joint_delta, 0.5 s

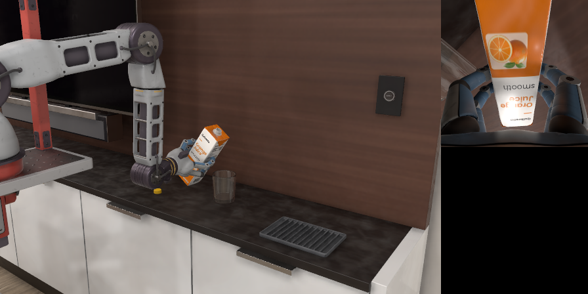R joints -82 76 108 -8 -94 -55, 348 682 141, 0 100 0, -82 0 58, 61, tips 18 -37 146, 18 40 146, -18 40 147, -18 -37 146. Torso joints 402. Base. Camera 1263 -428 572, -58 77 -27, 80 60 0

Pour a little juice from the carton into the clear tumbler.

R500499501501499503485t500521495i501472493m501471495r501530492 B500500500
